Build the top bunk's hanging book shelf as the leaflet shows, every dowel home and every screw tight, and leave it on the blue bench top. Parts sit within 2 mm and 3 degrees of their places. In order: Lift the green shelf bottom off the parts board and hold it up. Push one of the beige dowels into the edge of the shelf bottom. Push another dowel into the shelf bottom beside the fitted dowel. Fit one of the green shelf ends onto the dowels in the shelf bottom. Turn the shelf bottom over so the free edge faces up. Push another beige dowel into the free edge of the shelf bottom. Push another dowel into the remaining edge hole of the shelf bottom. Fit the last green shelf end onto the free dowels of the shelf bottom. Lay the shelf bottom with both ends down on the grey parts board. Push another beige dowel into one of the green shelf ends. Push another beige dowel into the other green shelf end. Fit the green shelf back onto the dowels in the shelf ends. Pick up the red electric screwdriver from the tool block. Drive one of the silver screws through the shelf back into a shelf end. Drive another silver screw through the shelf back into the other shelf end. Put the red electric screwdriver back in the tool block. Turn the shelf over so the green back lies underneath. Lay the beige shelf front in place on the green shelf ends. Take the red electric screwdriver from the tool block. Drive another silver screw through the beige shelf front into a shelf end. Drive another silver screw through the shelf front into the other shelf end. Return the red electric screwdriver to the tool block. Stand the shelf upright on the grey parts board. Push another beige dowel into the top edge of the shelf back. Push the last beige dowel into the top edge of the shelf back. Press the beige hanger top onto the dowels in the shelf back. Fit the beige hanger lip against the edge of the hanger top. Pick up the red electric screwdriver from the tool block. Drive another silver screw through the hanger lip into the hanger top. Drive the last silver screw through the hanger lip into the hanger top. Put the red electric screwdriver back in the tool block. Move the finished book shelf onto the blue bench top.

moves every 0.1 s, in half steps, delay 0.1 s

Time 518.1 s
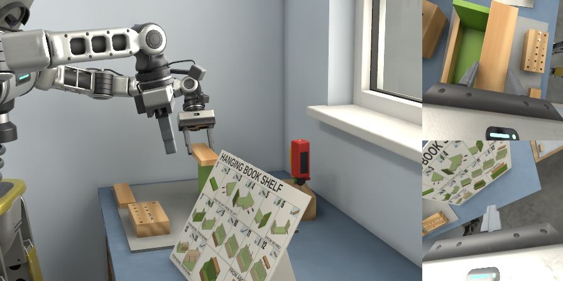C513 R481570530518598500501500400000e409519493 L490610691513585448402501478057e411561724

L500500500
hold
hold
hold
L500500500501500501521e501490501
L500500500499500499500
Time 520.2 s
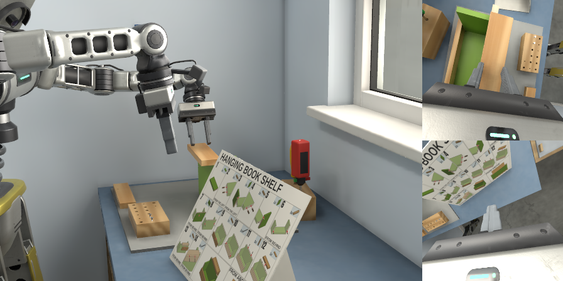C513 R481570530518598500501500400000e409519493 L490603691512585448402501478030e411557725

hold
hold
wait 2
L501502501
L501502507508500500500
L502502514517498501500
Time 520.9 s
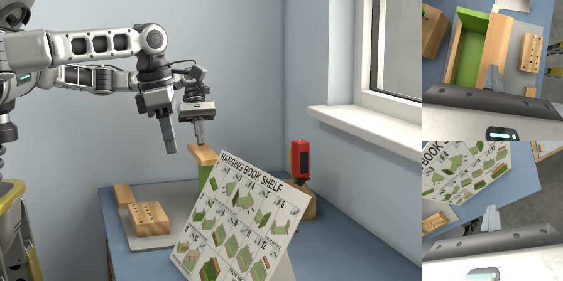C513 R481570530518598500501500400000e409519493 L490604691512586450402501478000e412557725

L503502521527498500500
L505502526534498501500
L505502526537498502500
L504502528535498500500
L504502528535498500500
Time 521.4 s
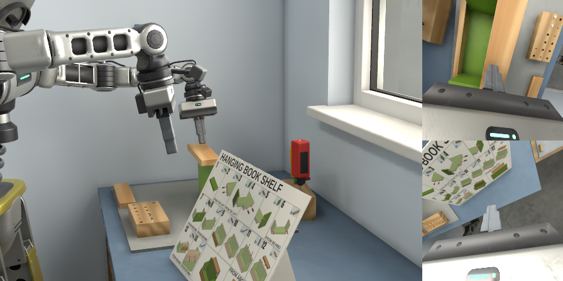C513 R481570530518598500501500400000e409519493 L491604698512597478403507477000e414554724

L503502527534498501500
L503502521530498500500
L503506519523498501500
L500518511513498502500
L496528504
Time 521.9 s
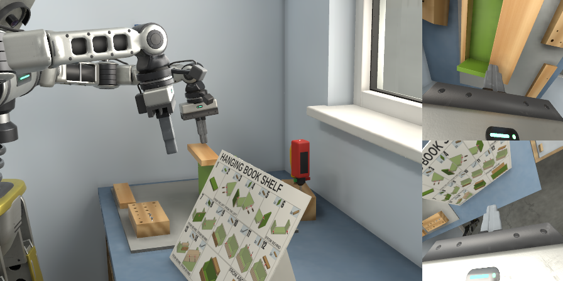C513 R481570530518598500501500400000e409519493 L492606704512599501403512477000e416553723

L494532500
L493538498
L490548498
L487556498
L487558498
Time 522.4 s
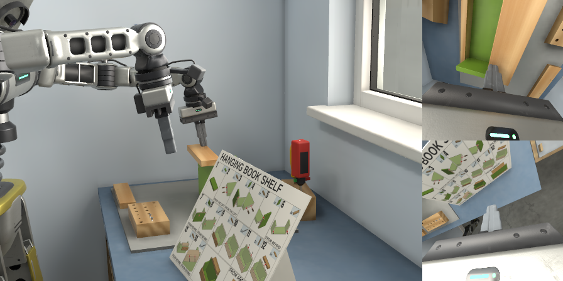C513 R480570529518598500501500400000e409519493 L491608704515599502404515477000e415554723

L490556498
L494544500
L500532500
L503520500e504498496
L501512499
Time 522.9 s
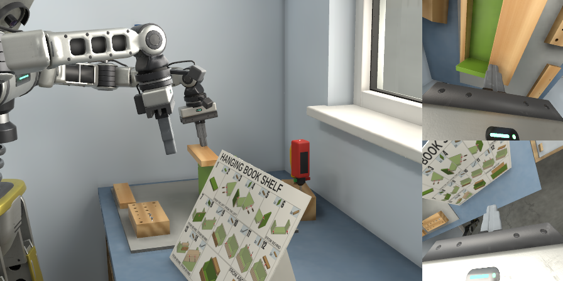C513 R481570530518598500501500400000e409519493 L492608704513599502403513477000e416553723

L501510499
hold
hold
L505492490
L507476478
L512476451
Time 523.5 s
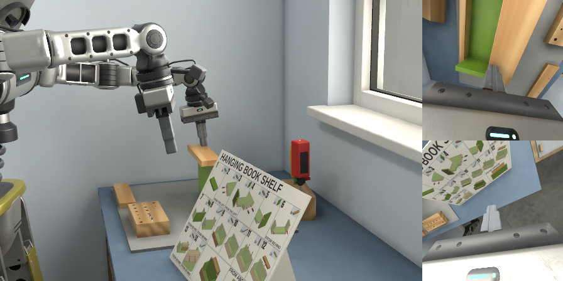C513 R481570530518598500501500400000e409519493 L492606702511599501403511477000e417552722

L514490430
L519500420
L519500420
L519500420
L519500420e536498456
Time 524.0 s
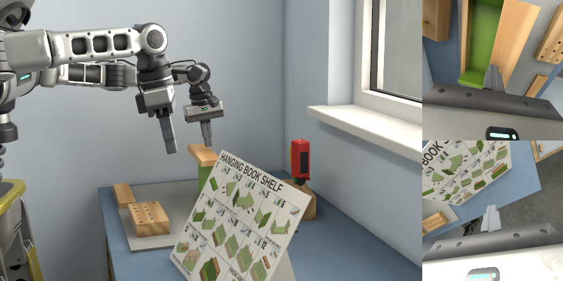C513 R481570530518598500501500400000e409519493 L496604683511599501403511477000e426554712

L519500423e533496456
L516502431e527502459
L507516458e518506472
L501528483
L496534498
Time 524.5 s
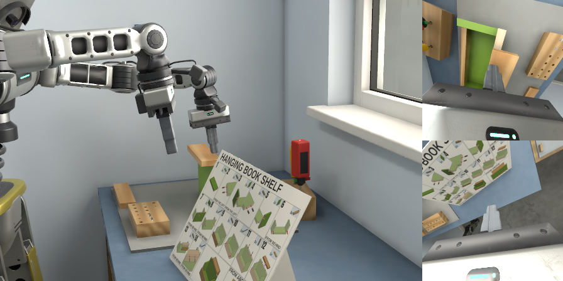C513 R481570530518598500501500400000e409519493 L500606667511599501403511477000e432554704

L493534501
L491542502
L489552502
L489554502
L490552504
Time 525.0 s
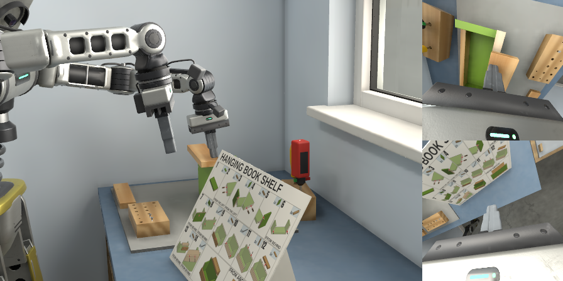C513 R480570530518598500501500400000e409519493 L500608667514599501404514477000e432555705

L496542504
L500530503
L501518501501502504500
L501510501
L501508501
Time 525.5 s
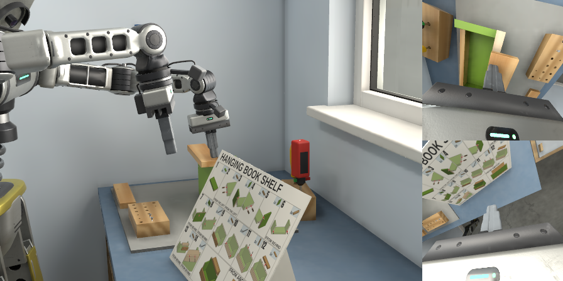C513 R481570530518598500501500400000e409519493 L500608667512599502403512478000e432555704

hold
hold
L497490503500502500500
L491474505501510501540
L473474512506524503540
L453490516511538506540
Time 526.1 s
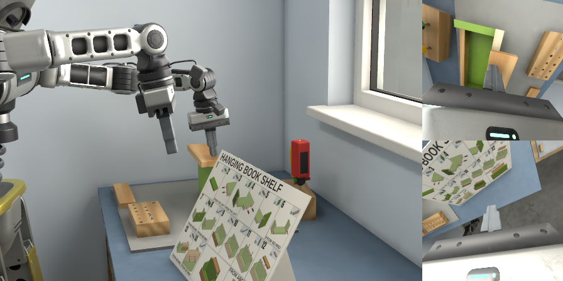C513 R481570530518598500501500400000e409519493 L499604668511599502402512484019e431553706

L437500523515550511530
L430502527516560512500e470490541
L424502529518564513500e467484544
L422500531518564513500
L421500529516564515500
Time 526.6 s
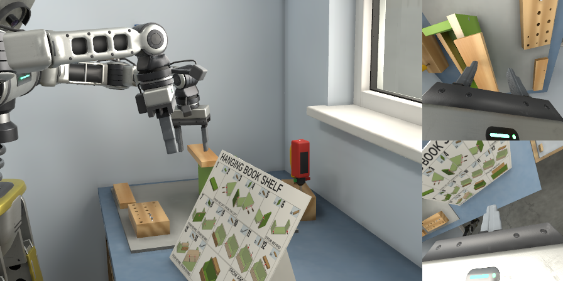C513 R481570530518598500501500400000e409519493 L481604675506599512406501535064e423551717

L421502529516564518500
L421502529516564520500
L422500528515564522500
L422500528515564525500
L422500531513564526500
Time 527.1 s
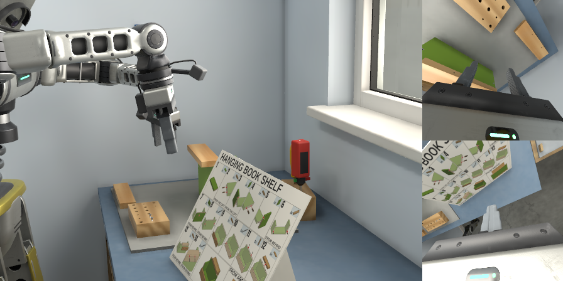C513 R481570530518598500501500400000e409519493 L459604682501597525444480581064e414549726

L422500531513562526500
L421500529512562527500e464484525
L422502528511562530500
L427504527510560532500
L438514524509560533500
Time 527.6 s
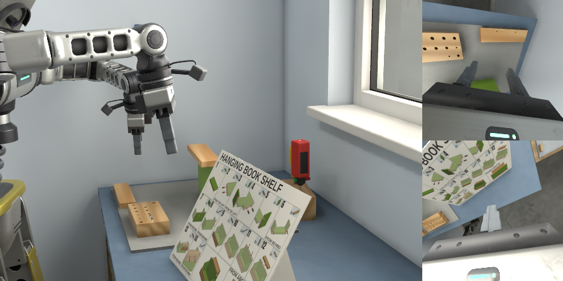C513 R481570530518598500501500400000e409520493 L438604690495593537505463593064e404546732

L452528519507558534500
L471544513508558536500
L484558506507558537500
L496570501504556540500
L503576500504556540500
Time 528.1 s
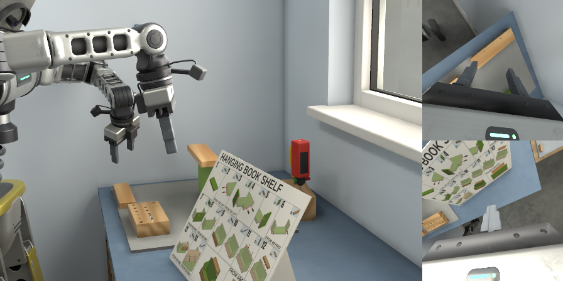C513 R481570530518598500501500400000e409520493 L429615694488587548563470571064e406552730

L506576500504556537500
L506572500503552536500e537524469
L506562500504544531500
L506552500503536524500
L503550500501522516500
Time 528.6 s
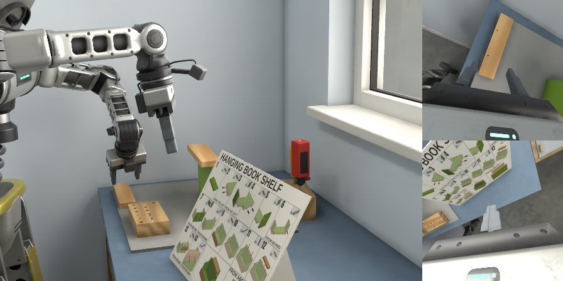C513 R481570530518598500501500400000e409519493 L430634694484580558594495533064e415559722

L501546499500510506500
L500530500500504503500
L500510500
hold
hold
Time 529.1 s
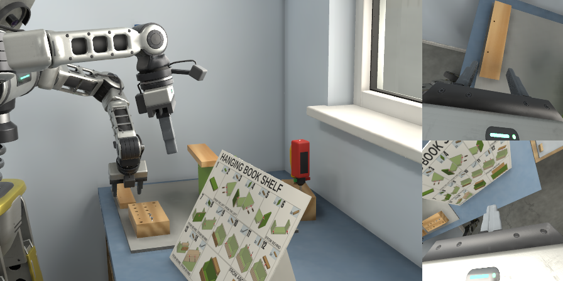C513 R481570530518598500501500400000e409519493 L431641694484579559597500526064e417562720

hold
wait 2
R505498520510500502540 L495506518
R510498543521498502540 L490510536
R517498571534496504540 L487514545
R523494593545496505535 L488514546
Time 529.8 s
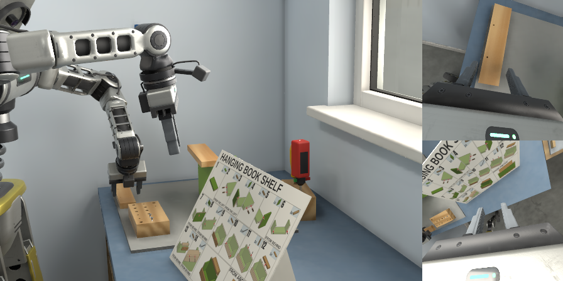C513 R483570539516598515503514401047e412520495 L429643700484579559597500526064e413561723

R525494610552494506500 L488516543
R526492617556494505500 L490518539501500499500
R529488620559494505500e540524526 L493526525
R528486619559494505500 L498532510
R528486619559494505500 L500522500
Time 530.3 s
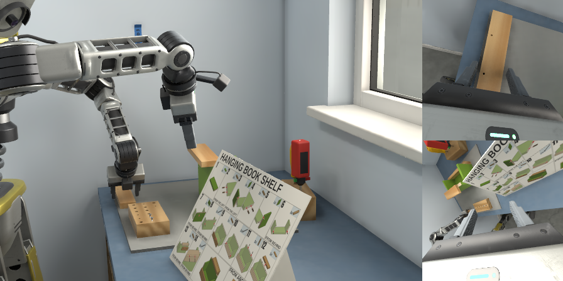C513 R490567569508578562505561421072e422526501 L427649709484579560597500526064e409562726

R529486617561496507500 L501508499499500499460
R529484617561496507500 L500500500499500499460
R528482616559494505500 L500498500500500500460
R528482613559494505500 L500500500500500500490
R528482610558496507500 L500500500500500500490
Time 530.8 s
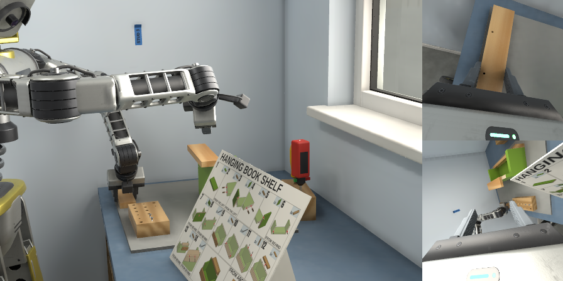C513 R498562601500535594504594465072e435543514 L427650708485579559597499526049e409562726

R526484599554496505500 L500500500500500500490
R521486584545496505500 L500496500
R514490569531498504500 L500472500
R506494554517500501500 L500446500
R500498530 L500426497e489462518
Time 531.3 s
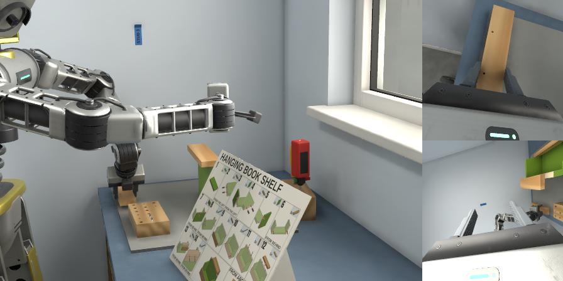C513 R503559622497501600500600499072e441556532 L427645708485579559597499526049e407559727

R500500508 L503416494
R500500500500500500500 L516412482500502500500
L530412467499502499500
L539414456497504497500
L542414451497504497500e535470484
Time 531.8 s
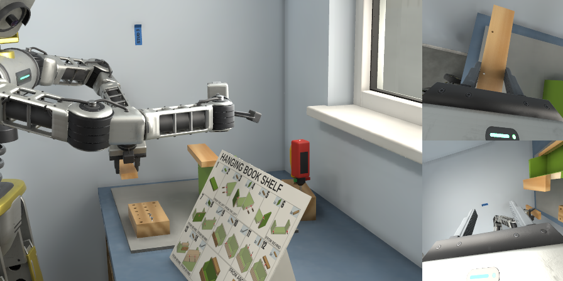C513 R503559623497500600500600500072e442557533 L432621702487581558597498524049e408551729

L542414451496504496500e542454478
L542414451496504496500e546434474
Re501494499 L542414451497504497500e547424465
L544412451499504496500e543416461
L544412451497504494500e534410458
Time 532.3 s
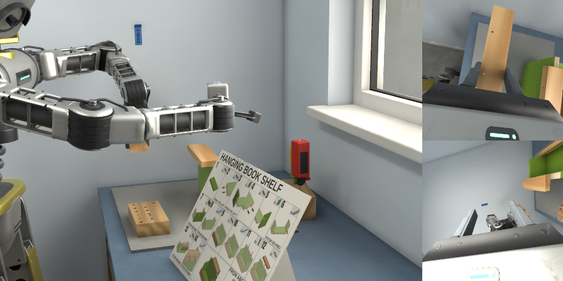C513 R503559623497500600500600500072e442556533 L444598688493583556598495520049e419533721

L542414451496504496500e526406452
L543414452496504496500e518408448
L543414452496504496500e511416447
L543412449496504496500e506428451
L543414449496504493500e506446454
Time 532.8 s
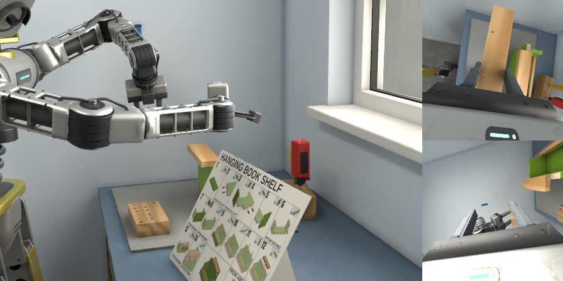C513 R503559623497500600500600500072e442556533 L455575675498585552598492517049e424510708

L547422448492510488500e503460465
L552434447487518480500
L552456447482526468500
L550480448478532458500
L549496452474536454500
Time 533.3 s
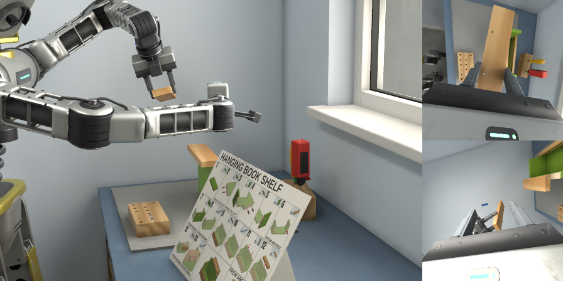C513 R503559623497500600500600500072e442556533 L469560661527589538595470501049e423504704

L547502454471540451500
L544504454471540448500
L542504451471540448500
L540502449470542449500
L539502451470542449500
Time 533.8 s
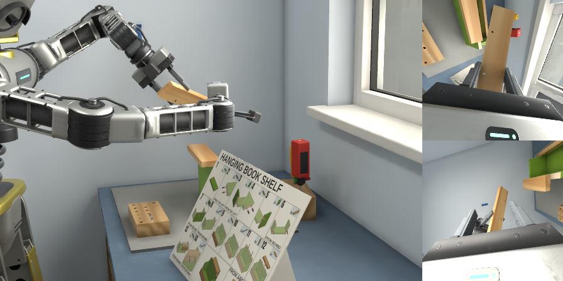C513 R503559623497500600500600500072e442556533 L481560648572569497568428484049e418514717

L535500452470540449500
L532498452470540449500
L529498452472540449500
L526498454472538452500
L520498463475534458500
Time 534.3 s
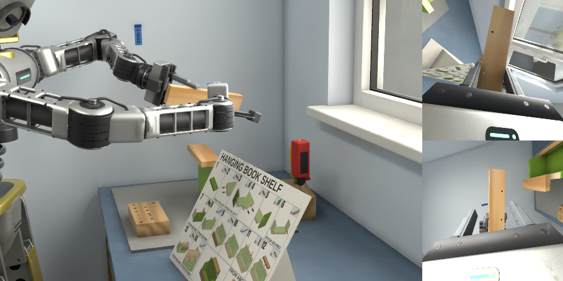C513 R503559623497500600500600500072e442556533 L490559635586524454522403490049e415534725

L515500469480530464500
L511500479487522474500
L506502486491514484500
L503502492495506491500
L500502497
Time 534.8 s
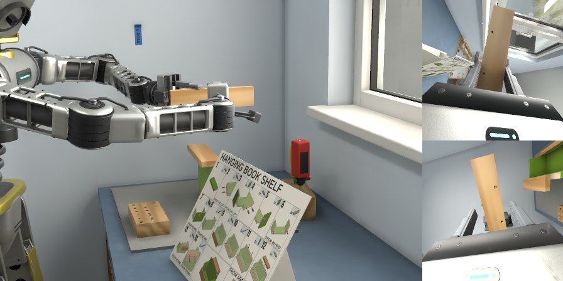C513 R503559623497500600500600500072e442556533 L493559629579500438500400500049e414550725

L500500500499500499500
hold
hold
hold
hold
R498500515
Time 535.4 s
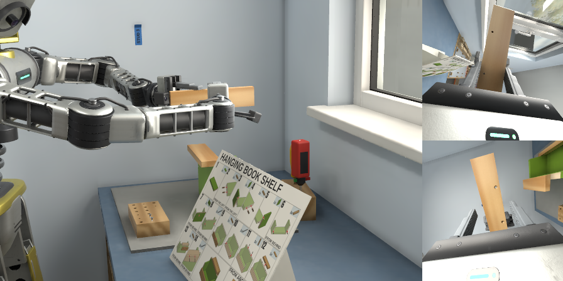C513 R503559623497500600500600500072e442556533 L493559629579499438500400500049e414550725

R497498532500498500500
R497498541
R496498539
R497500535500500500500
R497500532500498500500
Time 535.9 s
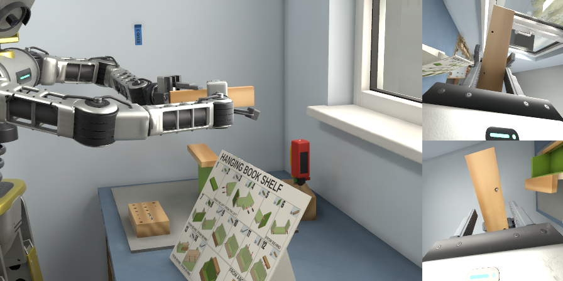C513 R502559633496500600500600500072e443556539 L493559629579499438500400500049e414550725

R499500520
R498498507500500500460
R500498500500500500460
R501500499500500500460
R500498500500500500490
